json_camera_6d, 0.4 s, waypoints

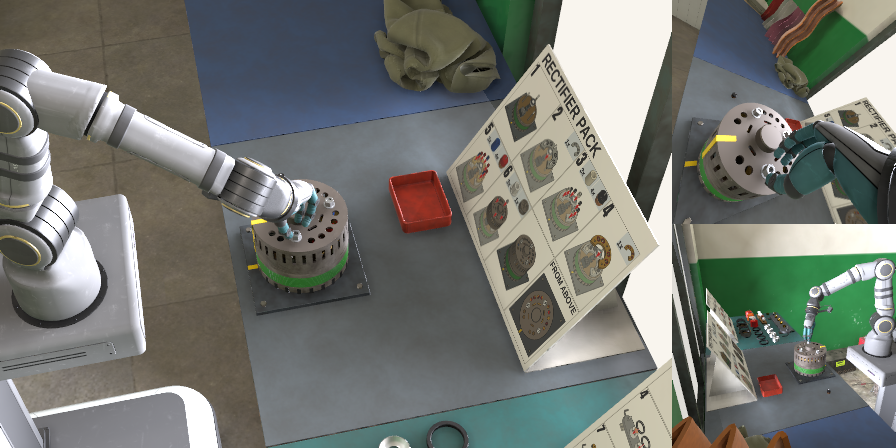R -61 3 1481, 2 65 76, 58 -63 52, 20, tips 13 23 104, 20 56 105, 6 56 105. Base. Camera 1279, -2 -65 -76
{"arm": {"position": [-0.061, 0.003, 1.481], "rotation": [-0.816, -0.430, 0.387, 0.578, -0.626, 0.524], "gripper": 0.020, "thumb": [0.013, 0.023, 0.104], "index": [0.020, 0.056, 0.105], "middle": [0.006, 0.056, 0.105]}, "base": [0.000, 0.000, 0.000]}

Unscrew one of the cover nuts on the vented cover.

{"arm": {"position": [-0.062, 0.003, 1.480], "rotation": [-0.125, -0.755, 0.644, 0.992, -0.106, 0.068], "gripper": 0.021, "thumb": [0.013, 0.023, 0.104], "index": [0.020, 0.056, 0.105], "middle": [0.006, 0.056, 0.105]}, "base": [0.000, 0.000, 0.000]}
